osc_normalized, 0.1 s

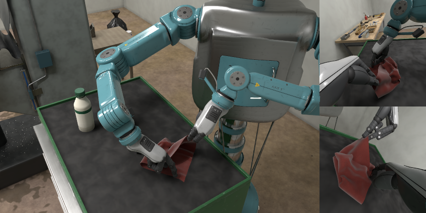R 509 -246 9, 0 1 -100, 17 98 1, 0, tips 33 78 94, 29 110 121, 5 41 64. L 410 -151 85, -22 -39 -90, -97 14 17, 0, tips 15 -42 126, 16 -55 126, 6 -45 63. Camera 1059 -100 687, -78 -18 -61, -23 97 0

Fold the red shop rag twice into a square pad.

[0.000, 0.000, 0.000, 0.000, 0.000, 0.000, 1.00, 0.000, 0.000, 0.000, 0.000, 0.000, 0.000, 0.000, 0.000, 0.000, 0.030, -0.001, 0.026, 0.000, 0.000, 0.000, 1.00, 0.000, 0.000, 0.000, 0.000, 0.000, 0.000, 0.000, 0.000, 0.000]
